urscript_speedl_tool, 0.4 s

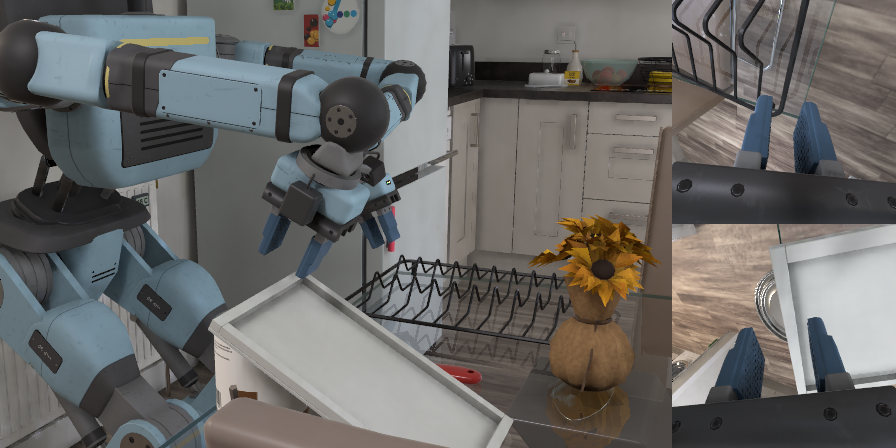R -51 246 899, -39 90 22, 82 44 -35, 40. L 84 368 1443, 38 91 -18, -82 42 39, 22. Camera 1201, 0 23 97, 100 0 0

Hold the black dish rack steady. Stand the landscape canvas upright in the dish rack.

speedl(in_tool([-0.070, -0.011, -0.020, -0.57, 0.25, -0.24]), a=5) # right
rq_move(147) # right
speedl(in_tool([-0.001, 0.000, 0.000, 0.00, 0.00, 0.00]), a=5) # left
rq_move(196) # left
